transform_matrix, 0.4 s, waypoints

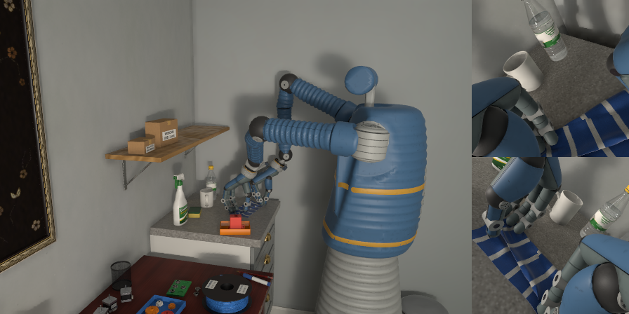R 560 -427 896, -5 0 -100, 99 11 -5, 0, tips 26 65 198, 38 79 199, 7 77 198, -22 81 193. L 651 -257 908, -12 3 -99, -96 25 13, 40, tips 26 -42 198, 37 -108 200, 7 -108 200, -22 -108 194. Camera 128 1709 1637, 26 -94 -21, -96 -27 0
right matrix: -0.106 0.993 -0.053 0.560 0.994 0.105 -0.005 -0.427 0.001 -0.053 -0.999 0.896; gripper: 0.000; thumb: 0.026 0.065 0.198; index: 0.038 0.079 0.199; middle: 0.007 0.077 0.198; ring: -0.022 0.081 0.193
left matrix: -0.250 -0.960 -0.124 0.651 -0.968 0.248 0.033 -0.257 -0.001 0.128 -0.992 0.908; gripper: 0.040; thumb: 0.026 -0.042 0.198; index: 0.037 -0.108 0.200; middle: 0.007 -0.108 0.200; ring: -0.022 -0.108 0.194

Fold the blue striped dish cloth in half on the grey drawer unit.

right matrix: -0.105 0.993 -0.054 0.559 0.994 0.105 -0.006 -0.427 0.000 -0.055 -0.999 0.894; thumb: 0.029 0.093 0.187; index: 0.036 0.065 0.194; middle: 0.008 0.073 0.196
left matrix: -0.249 -0.969 -0.003 0.649 -0.969 0.249 0.003 -0.255 -0.002 0.003 -1.000 0.901
